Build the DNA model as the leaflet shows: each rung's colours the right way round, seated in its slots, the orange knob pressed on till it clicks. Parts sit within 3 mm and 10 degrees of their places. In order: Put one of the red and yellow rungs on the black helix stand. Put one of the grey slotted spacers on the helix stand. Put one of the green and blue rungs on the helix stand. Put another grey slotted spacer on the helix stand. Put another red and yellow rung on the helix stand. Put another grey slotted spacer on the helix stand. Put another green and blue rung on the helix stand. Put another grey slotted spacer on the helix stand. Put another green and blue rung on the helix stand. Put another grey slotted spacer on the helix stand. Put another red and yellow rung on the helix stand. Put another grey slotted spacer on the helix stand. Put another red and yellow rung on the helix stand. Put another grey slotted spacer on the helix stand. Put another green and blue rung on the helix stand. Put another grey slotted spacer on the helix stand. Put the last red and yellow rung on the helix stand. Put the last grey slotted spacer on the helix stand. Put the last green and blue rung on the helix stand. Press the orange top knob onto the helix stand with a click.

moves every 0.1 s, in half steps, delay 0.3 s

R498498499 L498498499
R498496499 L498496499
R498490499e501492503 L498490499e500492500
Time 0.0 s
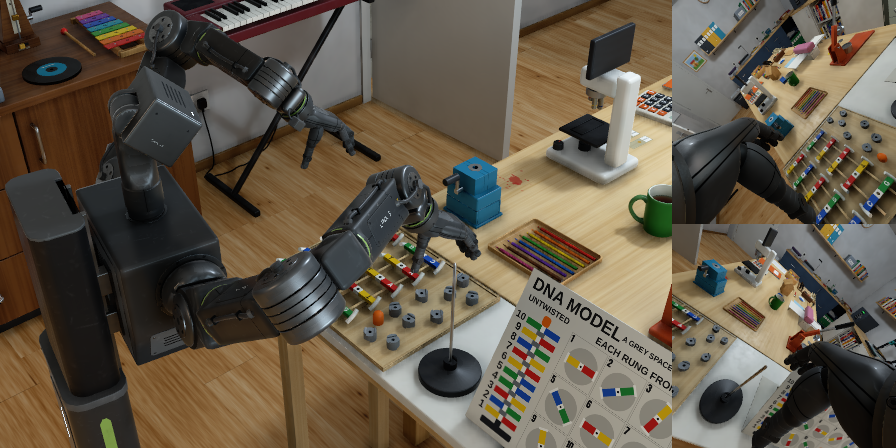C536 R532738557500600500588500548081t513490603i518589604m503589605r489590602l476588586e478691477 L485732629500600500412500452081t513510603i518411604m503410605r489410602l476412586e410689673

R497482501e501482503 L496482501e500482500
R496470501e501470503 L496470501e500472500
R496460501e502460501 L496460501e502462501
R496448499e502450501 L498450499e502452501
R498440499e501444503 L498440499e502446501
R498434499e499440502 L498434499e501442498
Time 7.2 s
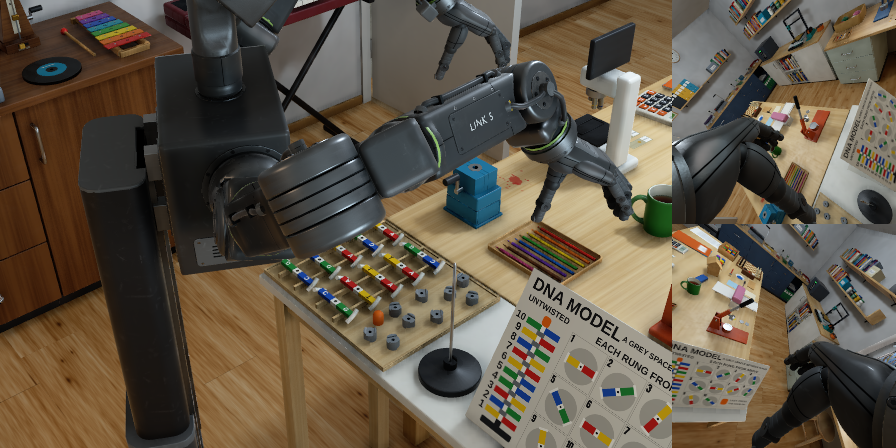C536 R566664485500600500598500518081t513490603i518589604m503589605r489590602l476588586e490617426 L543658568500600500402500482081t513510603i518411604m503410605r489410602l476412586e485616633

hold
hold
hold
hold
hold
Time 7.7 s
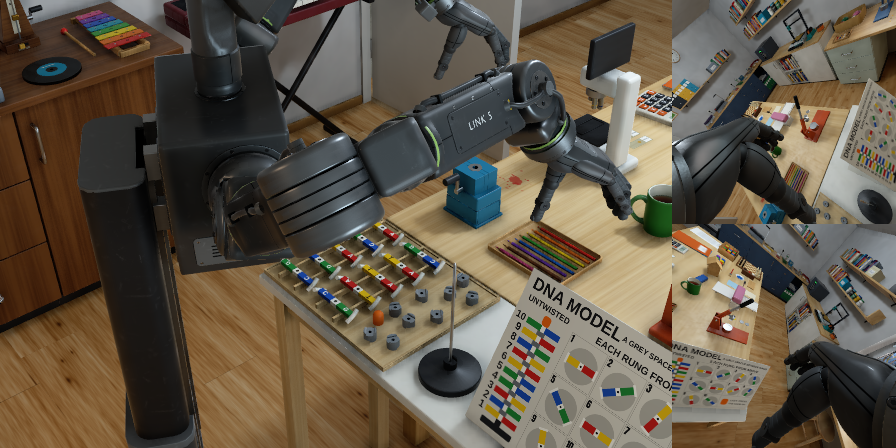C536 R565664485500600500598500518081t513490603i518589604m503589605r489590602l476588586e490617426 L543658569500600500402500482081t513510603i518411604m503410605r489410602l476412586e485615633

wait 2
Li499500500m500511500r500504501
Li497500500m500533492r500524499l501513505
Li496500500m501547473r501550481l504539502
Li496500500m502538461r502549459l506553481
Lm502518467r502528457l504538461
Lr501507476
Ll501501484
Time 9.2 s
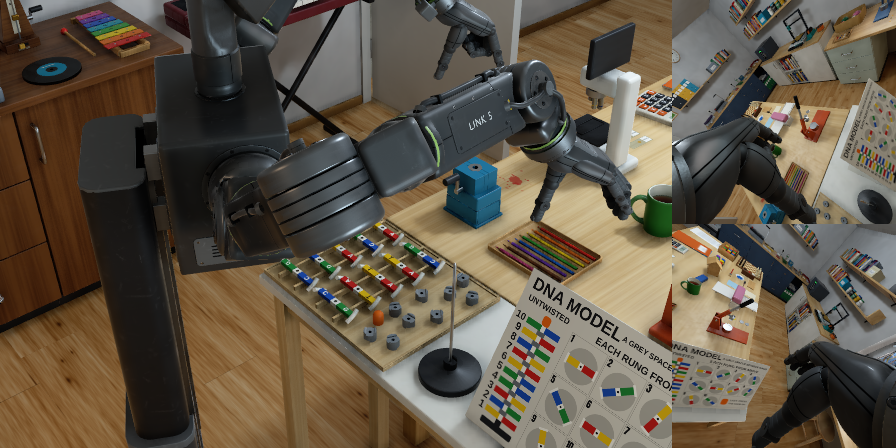C536 R565664485500600500598500518081t513490603i518589604m503589605r489590602l476588586e489617426 L543658569500600500402500482060t513511603i513412604m506463563r491467557l482468552e485615633

L511524494488522516500e533552520
L515530495484528520500e536564526
L518538498479532522500e538578527
L523544502475536523500e536592532
L526550508471538522500e533608534
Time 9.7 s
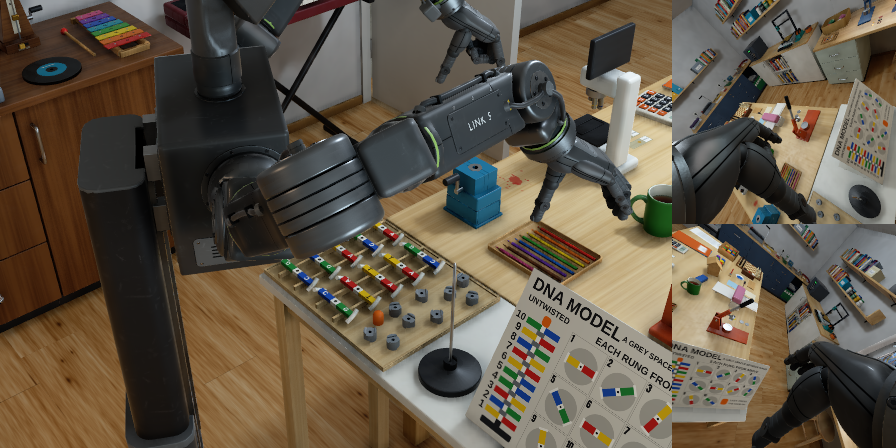C536 R565664485500600500598500518081t513490603i518589604m503589605r489590602l476588586e489617426 L544660567493600497401493490060t513511603i513412604m506463563r491466556l482468551e488620635

L530558518467538521500e526618536
L533566529461538518500e518630536
L538578544457536514500e502636538
L537590560455532510500e492644534
L536604575453528505500e474648533
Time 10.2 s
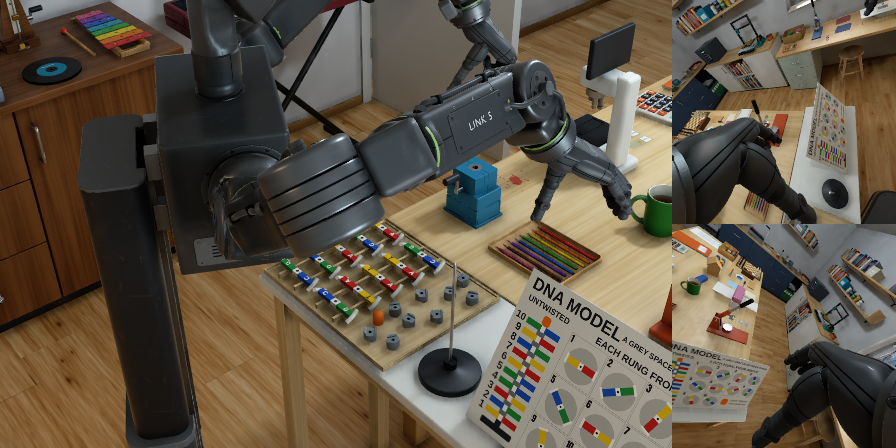C536 R566664485500600500598500518081t513490603i518589604m503589605r489590602l476588586e489617426 L548668567477596486403479514060t513511603i513412604m506463563r492466556l482468551e495639641

L531620593455522501500e461644529
L523636607457514495500e443636528
L512650621462506491500e427630525
L495662633469500487500e417620521
L478672645476494485500e406606518
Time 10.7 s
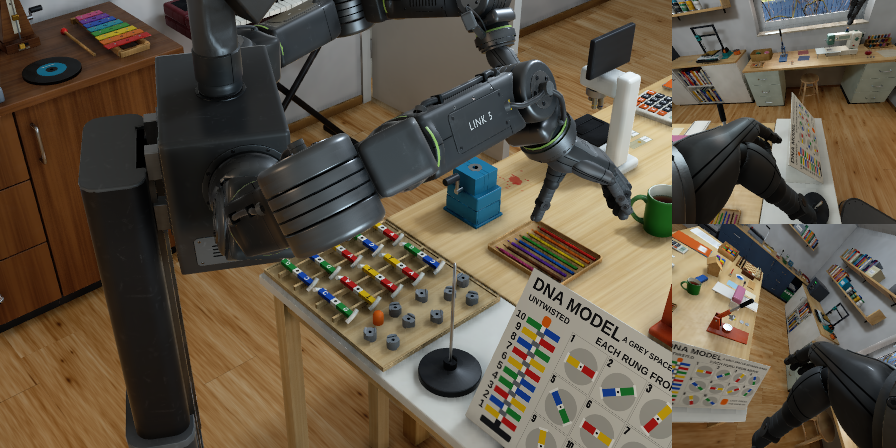C536 R566664485500600500598500518081t513490603i518589604m503589605r489590602l476588586e489617426 L556687578462585463413481545060t513511603i513412604m506463562r492466556l482468551e493667648

L457678653485490483500e397588515
L439676657494486483500e394572513
L419672658504484484500e393554511
L404662657511484486500e397540510
L391648650517486488500e403526507
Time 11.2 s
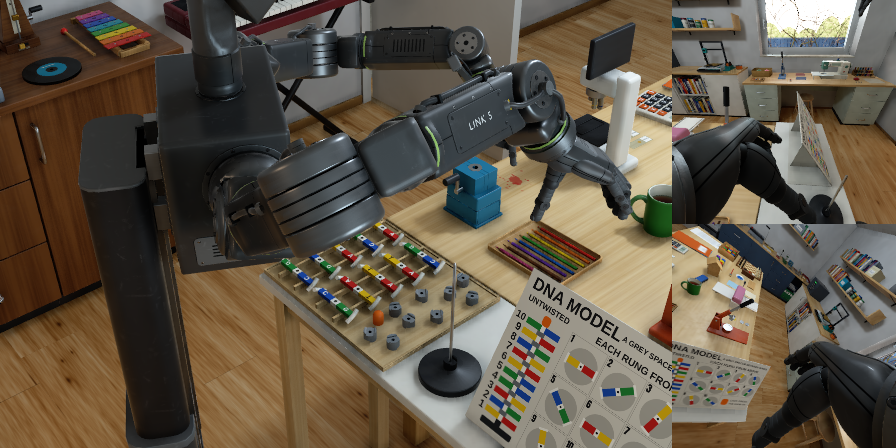C536 R565664485500600500598500518081t513490603i518589604m503589605r489590602l476588586e489617426 L556719604469577445412499548060t513511603i513412604m506463562r491466556l482468551e476690652

L384632643521488490500e411514507
L381614635524492492500e418502505
L382596622527494495500e428496506
L387578611528496496500e438492504
L398562596527498498500
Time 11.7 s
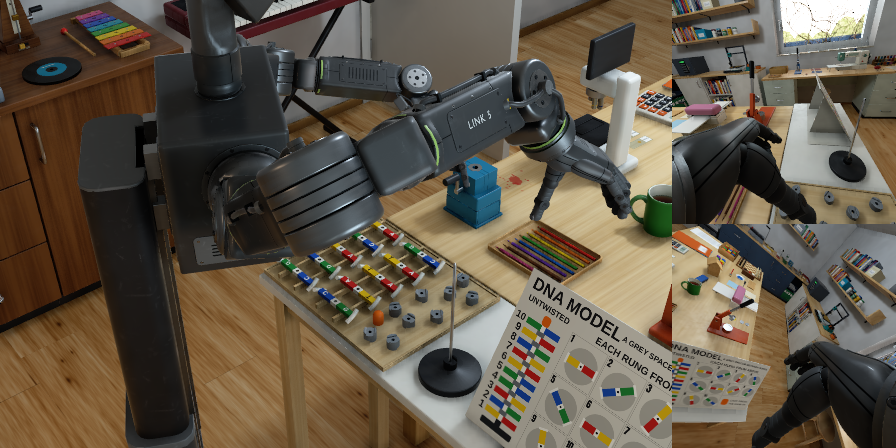C536 R565664485500600500598500518081t513490603i518589604m503589605r489590602l476588586e489617426 L541748633482582445408506539060t513511603i513412604m506463562r491466556l482468551e455698655

L410548580524500498500
L425534564520502499500
L443524548516502501500
L460514531510502501500
L476508516
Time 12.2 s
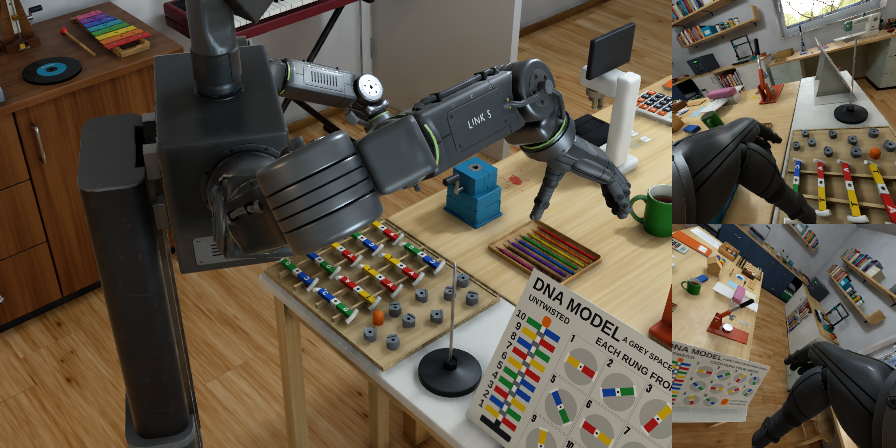C536 R565664485500600500598500518081t513490603i518589604m503589605r489590602l476588586e490617426 L517767659488591461407503536060t513511603i513412604m506463562r492466556l482468551e442697655

L489502506503500500500
hold
hold
hold
hold
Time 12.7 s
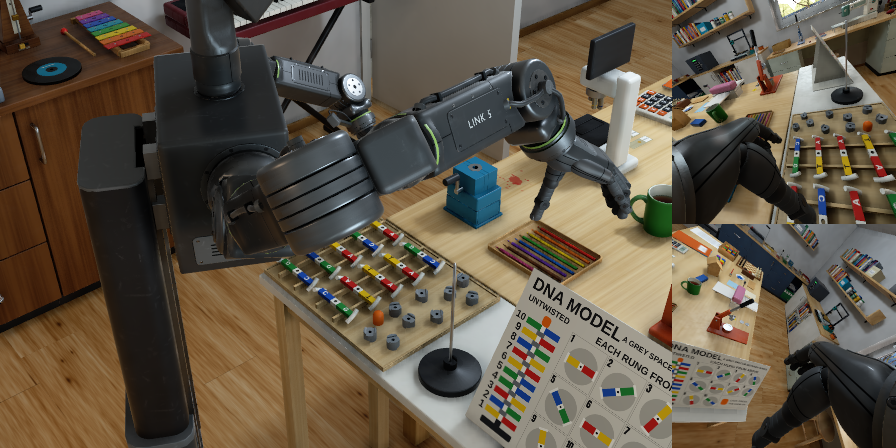C536 R565664485500600500598500518081t513490603i518589604m503589605r489590602l476588586e490617426 L509771666488594468407500536060t513511603i513412604m506463562r491466556l482468551e439695656

hold
L497496497
hold
hold
L497498497
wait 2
L499512504500486500500t500496501i500504501
L497528511500472500500t500491501i500510501
L496548521500452500500t500488501i500512501
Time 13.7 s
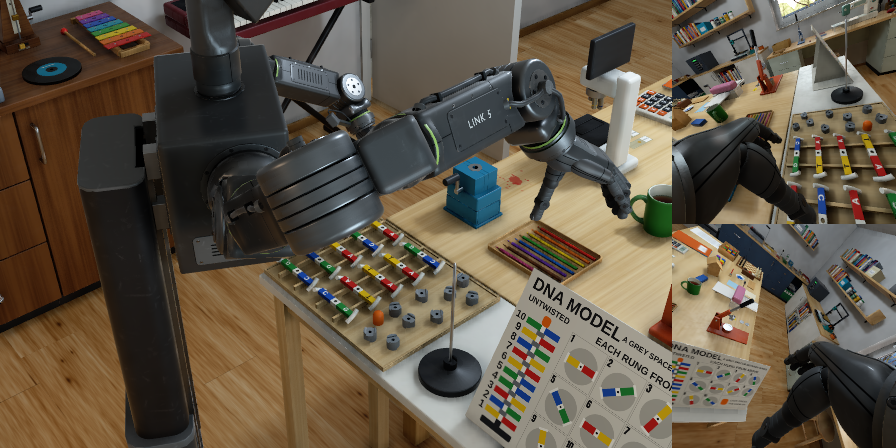C536 R565664485500600500598500518081t513490603i518589604m503589605r489590602l476588586e490617426 L509771666488594468407500536060t513511603i513412604m506463562r491466556l482468551e439695656

L495562528500438500500t500487500i500509499
L495572534501430501500t500488500i500508499
L495574537503426500500t500496500i500499500
L495576537503424500500t501487499i501512499m500500499r500500499l501499499
L497576535501424499500t500499500i500503500m499500500r500500499l501500499
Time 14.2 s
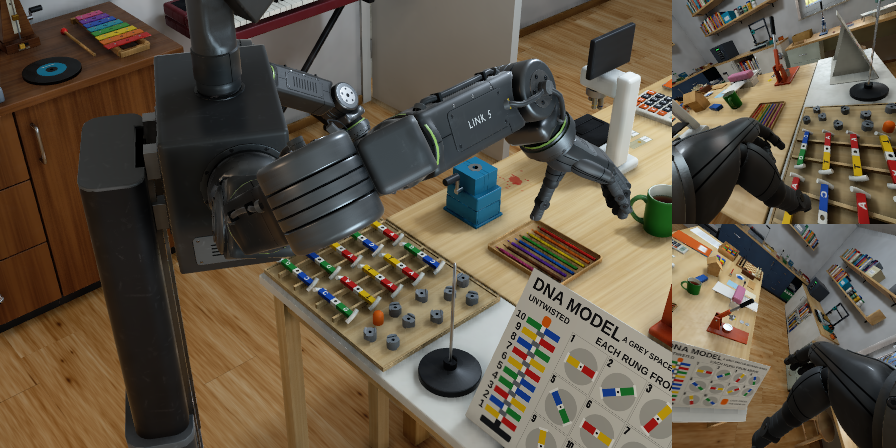C536 R565664485500600500598500518081t513490603i518589604m503589605r489590602l476588586e490617426 L509777668494594465401500516041t513498605i513426606m506463562r492466556l482468551e437698654

L495576534501424499500t500497500i500504500r501500500
L495574534503428500500r500500501
L495562528503438500500
L496548521503452500500m501500500
L499528513503470500500
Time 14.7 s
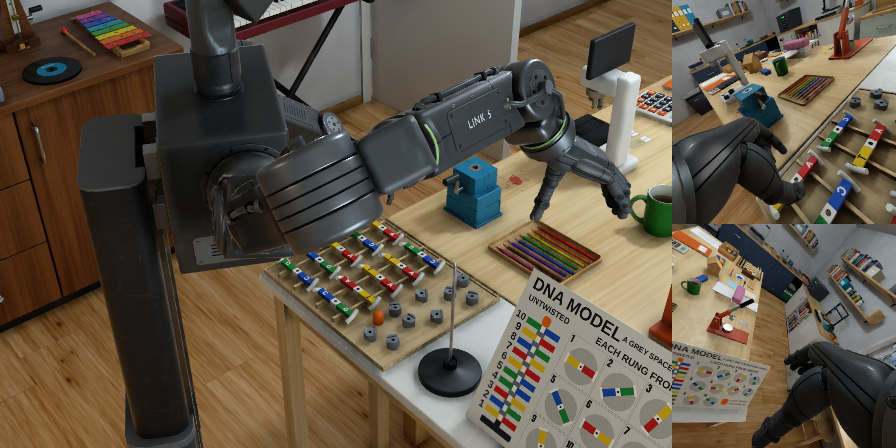C536 R565664485500600500598500518081t513490603i518589604m503589605r489590602l476588586e490617426 L509791675510594467405500470027t513488604i513434605m505463562r492466555l482467550e435707649

hold
L499504501
hold
L499500499500498500500
hold
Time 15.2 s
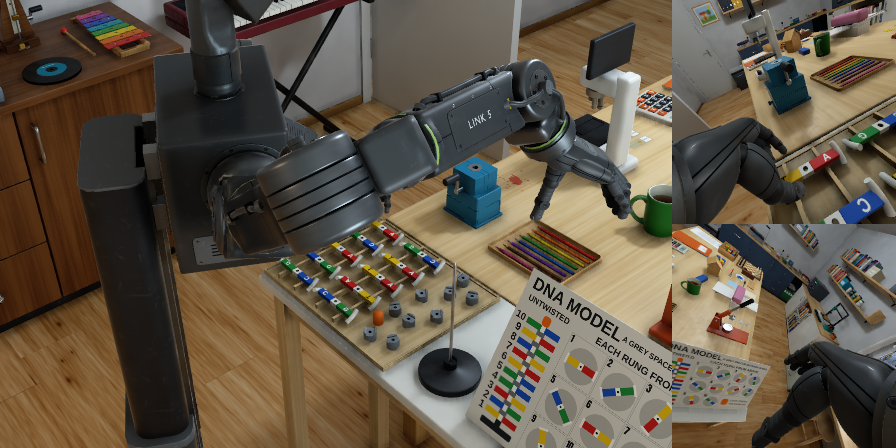C536 R565664485500600500598500518081t513490603i518589604m503589605r489590602l476588586e490617426 L509801681521594473421500439027t513488604i513434606m505463562r492466556l483468550e437711646

hold
hold
L499514499t500495500i500505500e511514491
L499528499e521528481
L499536499t500495500i500505500e526536472
L499532499t500496500i500506500e528534474
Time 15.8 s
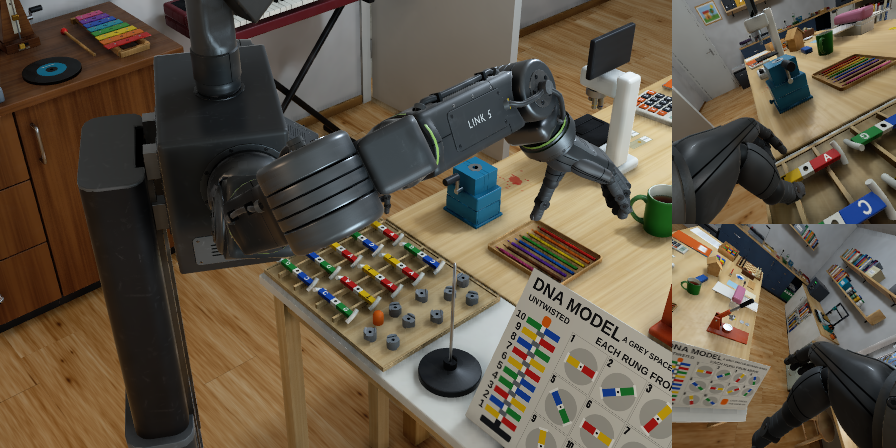C536 R565664485500600500598500518081t513490603i518589604m503589605r489590602l476588586e490617426 L509802681521594473422500437027t513488604i513434606m506463562r492466556l483468550e437711646

L499524499t500496500i500506500e521524481
L499514499t500496500i500506500e515516487
L497508497t499496500i500506500e508508494
Lt499496500i500506500
Lt499495500i500506500
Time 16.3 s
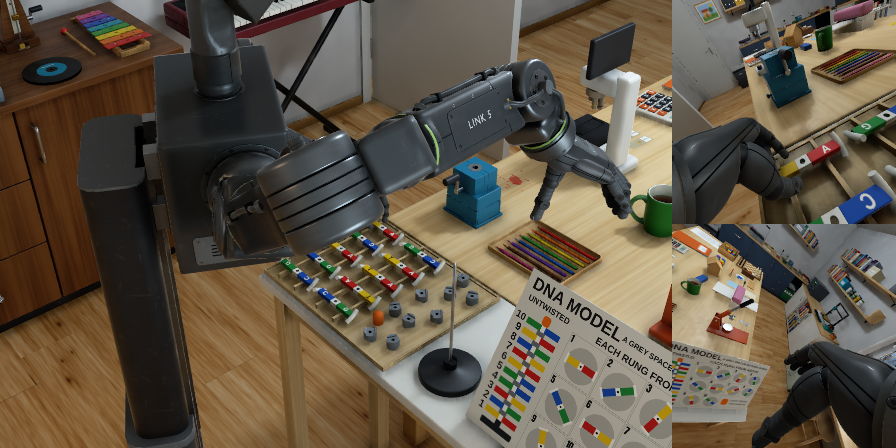C536 R565664485500600500598500518081t513490603i518589604m503589605r489590602l476588586e490617426 L509807681521594473422500437017t513482605i513441606m506463562r492466556l482468550e441717641

L499500499t500495500i501506500
Lt500495500i501506500
Lt501497499i501504499r500500499
Lt501493498i501508497m500500499
L499494499t501488496i502512495m500500497r500500497l500500498
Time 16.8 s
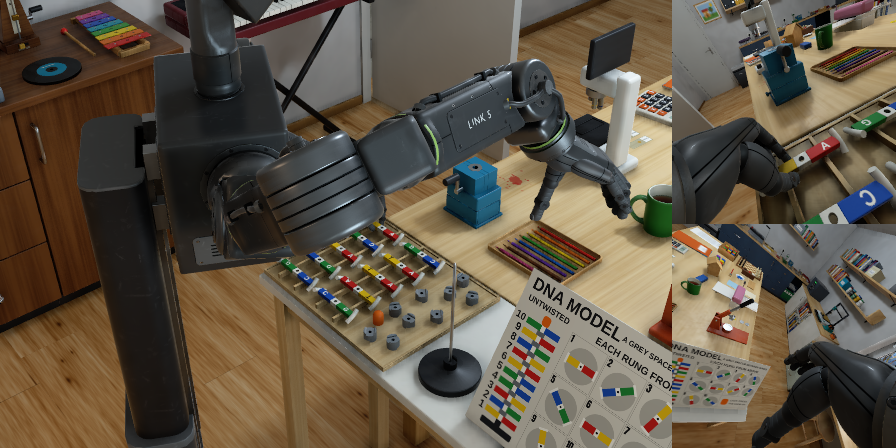C536 R565664485500600500598500518081t513490603i518589604m503589605r489590602l476588586e490617426 L509809681521594473422500437006t512475605i513450606m506463562r492466556l483468550e442718641

L500470500t501487496i502512495
L501442496501504499500t501486496i502513495m500500497l501500498
L510416466501518499500m500500497r500500498l501500498
L521400429500534500500r500500498
L530398390497550500500
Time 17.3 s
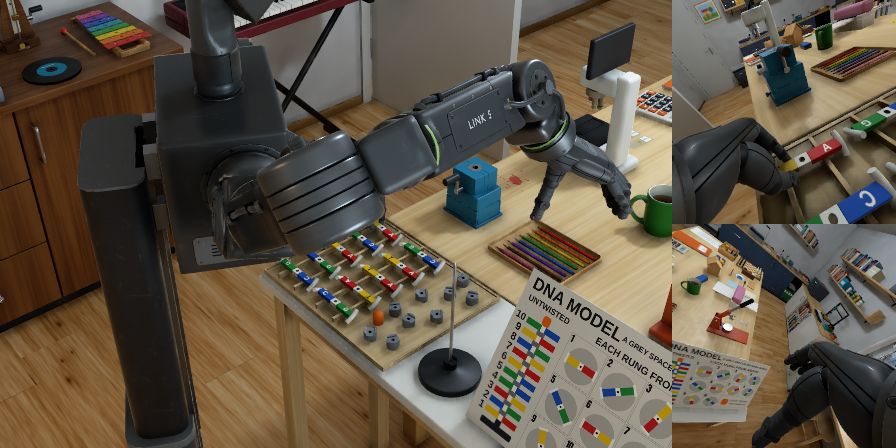C536 R565664485500600500598500518081t513490603i518589604m503589605r489590602l476588586e490617426 L509808681521594473422500437004t512474604i514452606m506463560r492466553l482467548e441717641

L536404366497558500500t502487496m500500497r500500498l500500498
L541408355497562500500e520406549
L544410352497560500500
L543410350497556500500m500500498r500499498l500499499
L540410353497550500500
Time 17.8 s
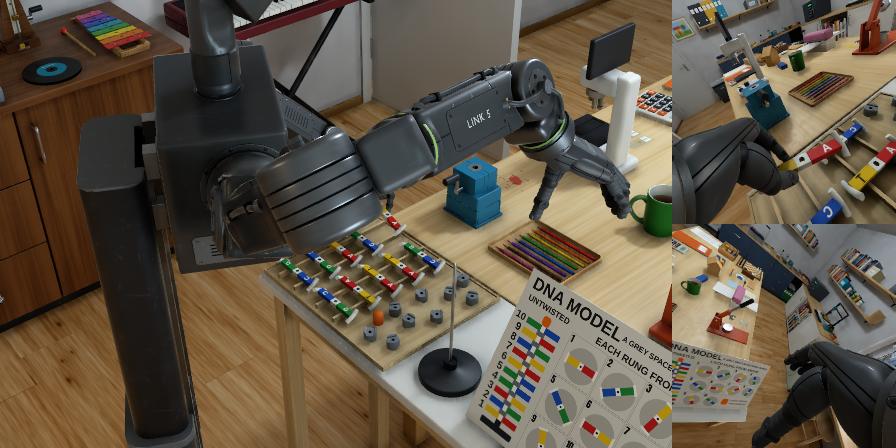C536 R565664485500600500598500518081t513490603i518589604m503589605r489590602l476588586e490617426 L513790667515594470410501456004t512474604i513452606m506463556r492467551l483467546e435698654

L538408352499542501500
L540406350499534501500
L541406349500526500500m500499499r500499499l500499499
L540408350501518499500
L540408353
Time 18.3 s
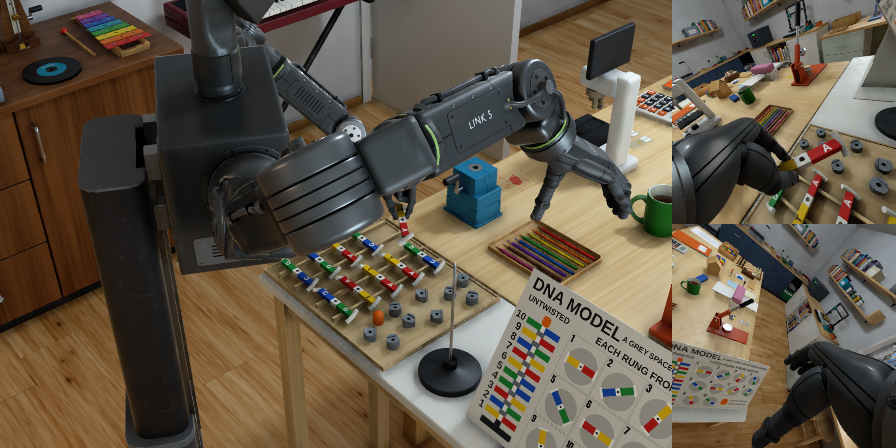C536 R566664485500600500598500518081t513490603i518589604m503589605r489590602l476588586e490617426 L522773638503594466400500492004t512474604i513452606m506463553r492466549l482466544e442683660

L540408356500502497500
L539408357499494499500r499499499
L539412357499488499500
L538428352499484499500
L538450352499482499500
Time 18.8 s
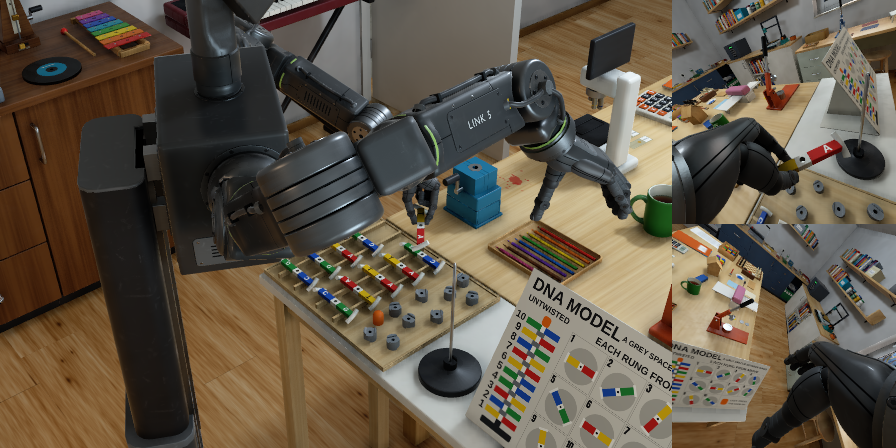C536 R565664485500600500598500518081t513490603i518589604m503589605r489590602l476588586e490617426 L529757611498594467400499504004t512474604i513452606m506462553r492465548l482465543e446688659

L535478370499484499500
L527500399499488499500
L515508437
L506508467
L500502489501498499500
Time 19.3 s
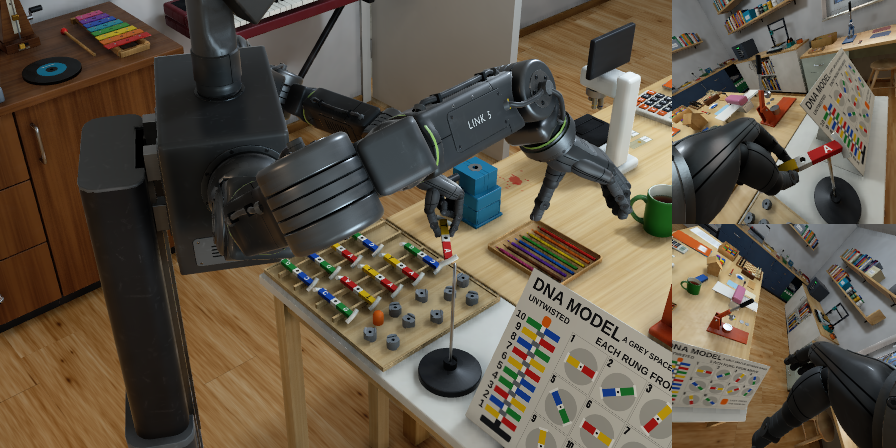C536 R565664485500600500598500518081t513490603i518589604m503589605r489590602l476588586e490617426 L537743582501594466400500496004t512474604i513452606m506462553r491464547l482465543e461708648

hold
hold
L497500500
hold
L497502500
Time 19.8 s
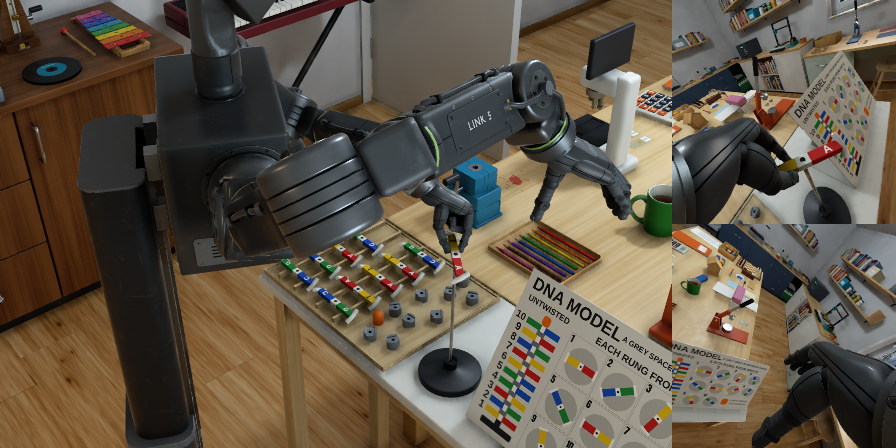C536 R565664485500600500598500518081t513490603i518589604m503589605r489590602l476588586e489617426 L540743571503594466400500491004t512474604i513452606m506462553r491464547l482465543e466715641

L497504503
L497506506501500501500
L496508504
L497508503
L497508500
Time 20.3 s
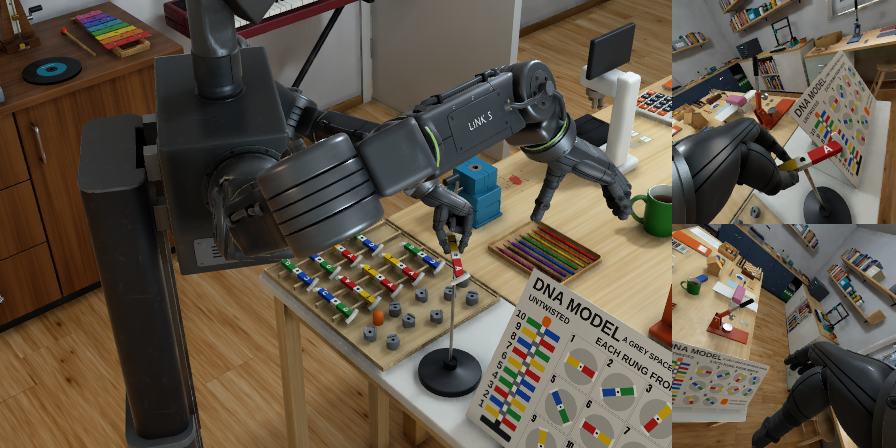C536 R565664485500600500598500518081t513490603i518589604m503589605r489590602l476588586e489617426 L540744572503594466400500491004t512474604i513452606m506462553r491464547l482465543e465715641

L497510500
L497514500
L497516500
hold
hold
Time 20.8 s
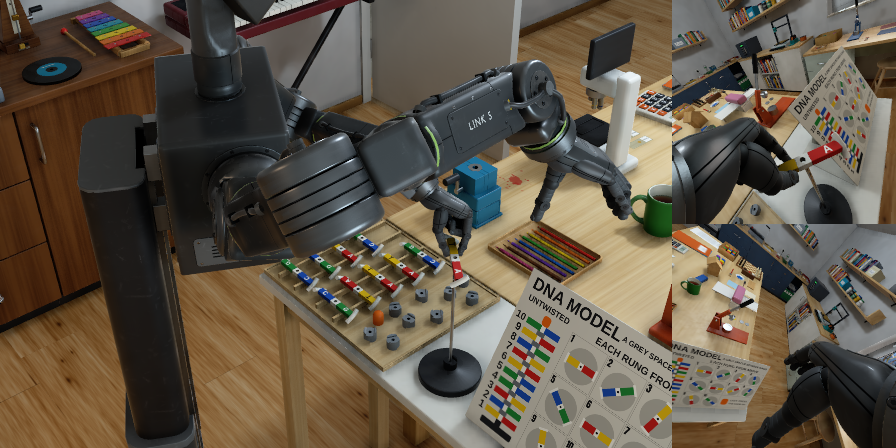C536 R565664485500600500598500518081t513490603i518589604m503589605r489590602l476588586e489617426 L540746572503594467400500491004t512474604i513452606m506462553r491464547l482465543e465715641

hold
hold
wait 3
L497500503
hold
hold
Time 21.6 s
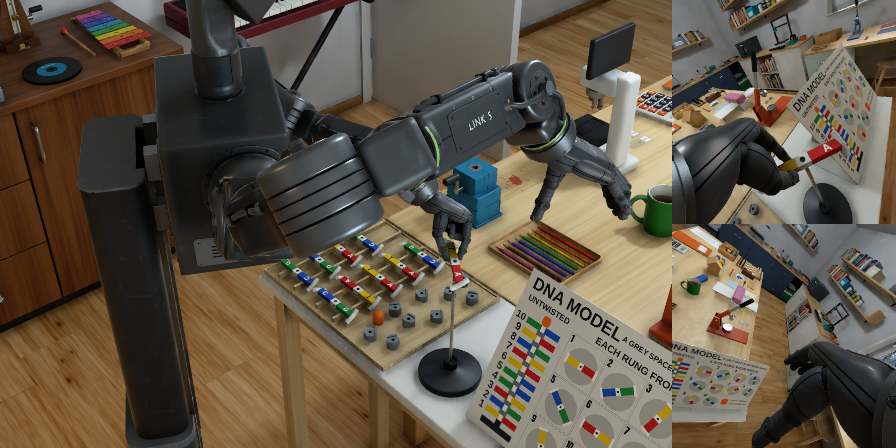C536 R565664485500600500598500518081t513490603i518589604m503589605r489590602l476588586e489617426 L540748572503594467400500491004t512474604i513452606m506462553r491464547l482465543e464716640

hold
hold
L499500501
L499510501501496499500
L497528503501492499500
L493560502500482500500
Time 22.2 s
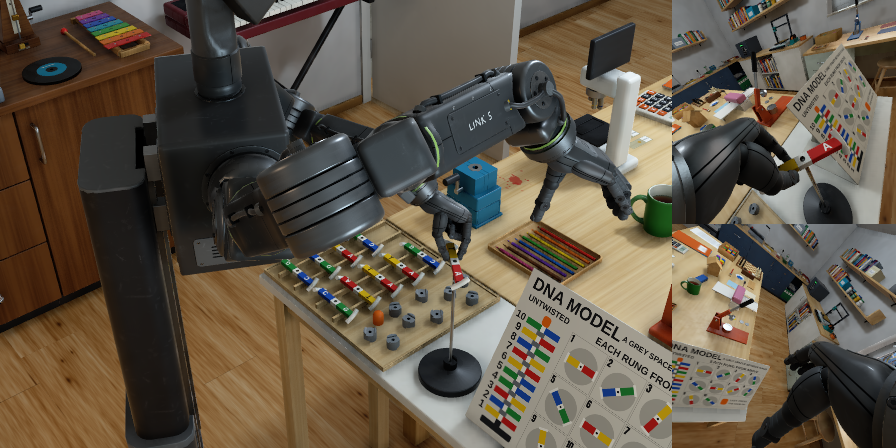C536 R565664485500600500598500518081t513490603i518589604m503589605r489590602l476588586e489617426 L540748572503594467400500491004t513474605i513452606m506462553r491464547l482465543e464716641

L490588502499472499500
L489612500499462499500e461550452
L487624499501456499500
L487630499501454499500
L487632499501454499500
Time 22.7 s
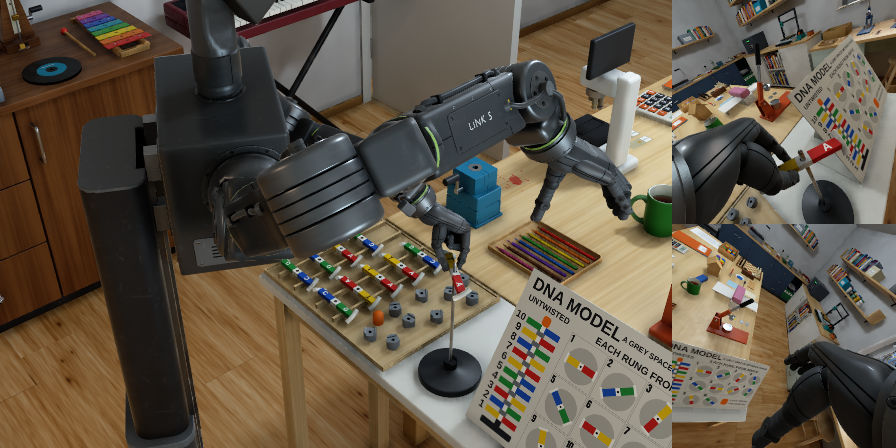C536 R565664485500600500598500518081t513490603i518589604m503589605r489590602l476588586e489617426 L540756572505594467401500483004t513474605i513452606m506462553r491464547l482465543e461720638

L486632498501454499500
L486630498501454499500e474548412
L486624498500456500500e484540413
L489614497500460500500e492532418
L491590497500472500500e498524435
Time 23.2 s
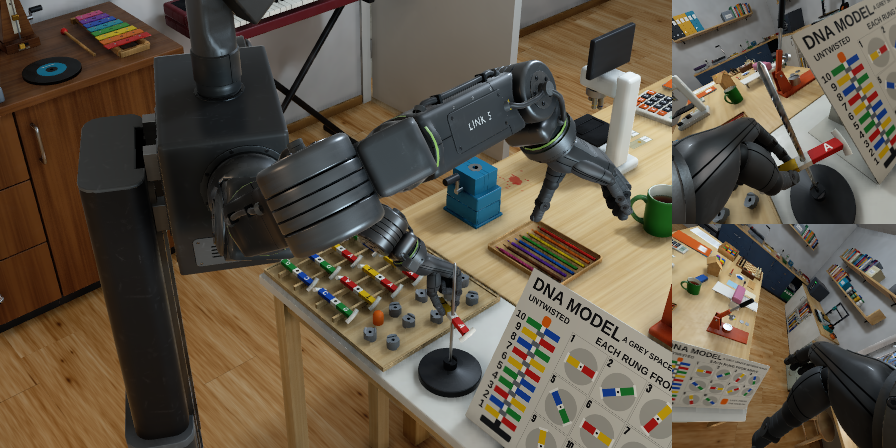C536 R565664485500600500598500518081t513490603i518589604m503589605r489590602l476588586e490617426 L538781572515594470411500454004t513474605i513453606m506462552r491464547l482465543e453731624

L493564499e502514458
L494536500e504508479
hold
hold
hold
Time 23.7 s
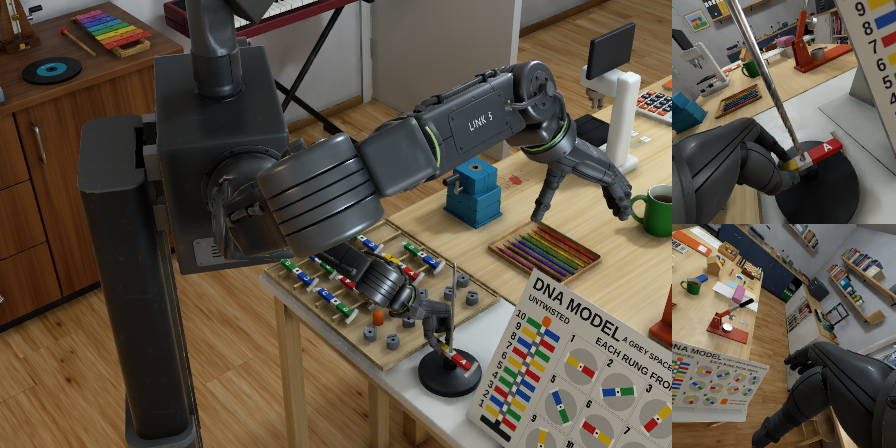C536 R566664484500600500598500518081t513490603i518589604m503589605r489590602l476588586e490617426 L537803571522594475424500435004t513474605i513453606m506462552r491464547l482465543e451737609

hold
L499498501t501490497i502510497
Lt500497499i500503499
Lt500501500i500499500
Lt500501500
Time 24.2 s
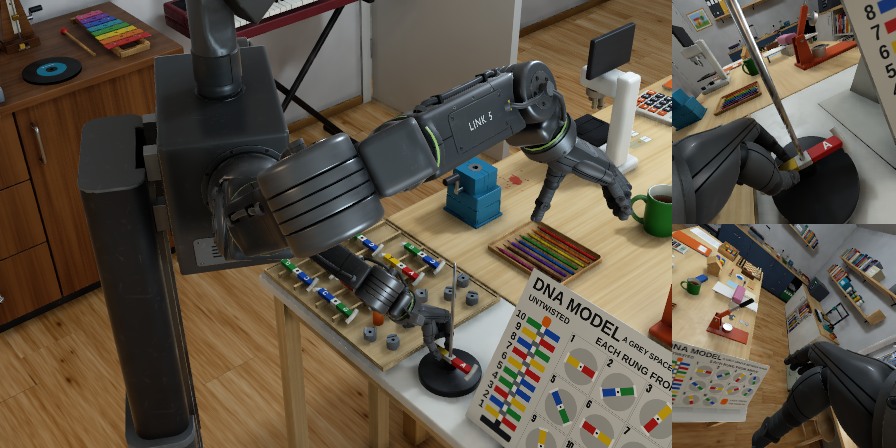C536 R566664485500600500598500518081t513490603i518589604m503589605r489590602l476588586e490617426 L537805571522594475425500434004t513474605i513452606m506462552r491464547l482465543e451738608

Lt500502500i500499500
L500496500t500502500i500498500
L500494500t500505500i499493499m500500501r500501501l500500501
L500488503t500510500i499487500m500501505r500501504l500501503
L497466509t500513500i500484500m500501504r500501503
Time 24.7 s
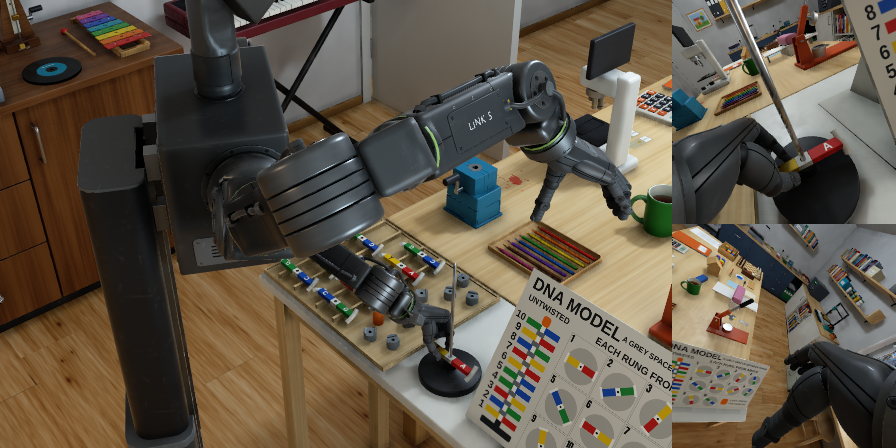C536 R565664485500600500598500518081t513490603i518589604m503589605r489590602l476588586e490617426 L537805571522594475425500434008t513476605i513450606m506462552r491464547l482465543e451738608

L498446520t500508500i500489500m499501506r500501506l501501504
L503446561500504500500m499500505l501501503
L511462607500512500500m500500504l500501503e498460592
L522486648500528500500m500500503r500500502e509440621
L529504670500542500500l500500501e523422632
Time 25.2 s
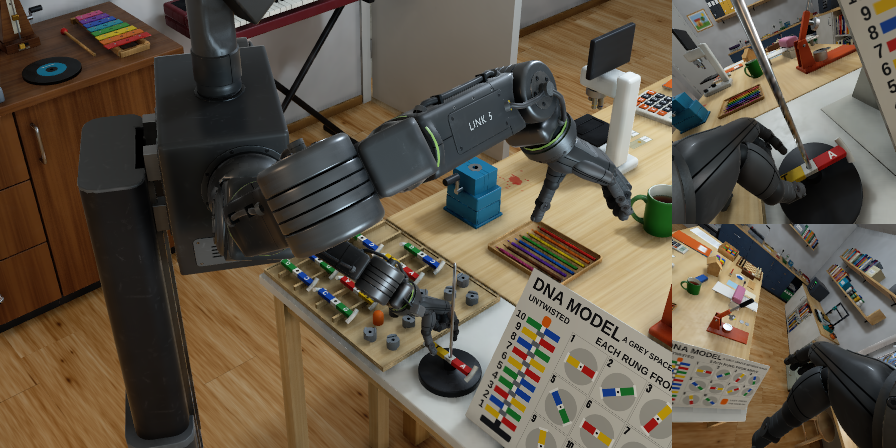C536 R566664485500600500598500518081t513490603i518589604m503589605r489590602l476588586e490617426 L537799573522594475425500434028t513489605i513434606m505463559r491466553l482467547e450737610

L532518679500550500500e537412623
L530528677500552500500e554410606
L525528654500544500500
L520524624501534499500
L514512582501520499500
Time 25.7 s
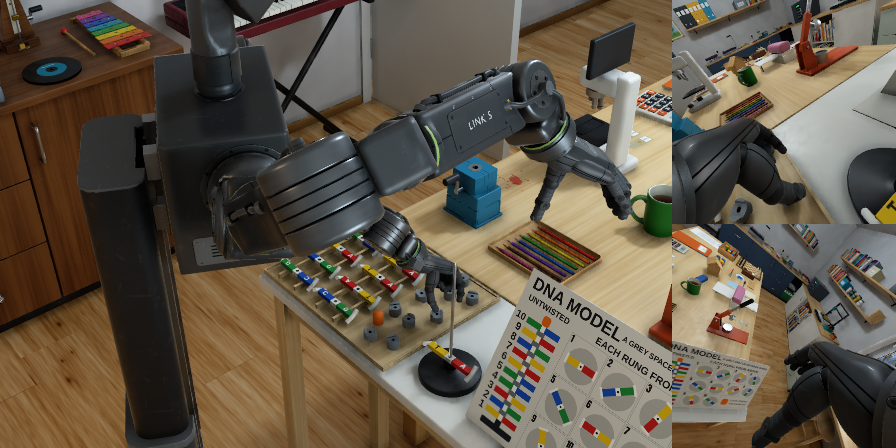C536 R565664485500600500598500518081t513490603i518589604m503589605r489590602l476588586e490617426 L541798598516595472413500450028t513489605i513433606m505463562r491466555l482467550e453726632

L507504545
hold
hold
hold
hold
